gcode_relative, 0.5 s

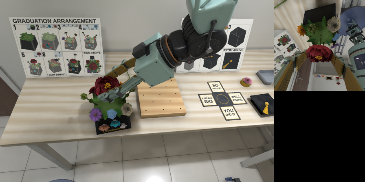R 564 9 236, -40 59 -70, -84 -54 2, 92. Base. Camera 340 -270 671, 50 35 -80, 63 -77 6

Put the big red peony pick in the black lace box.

G91 G1 X1.1 Y-1.0 Z-11.1 A0.0 B0.0 C0.0 S80.7
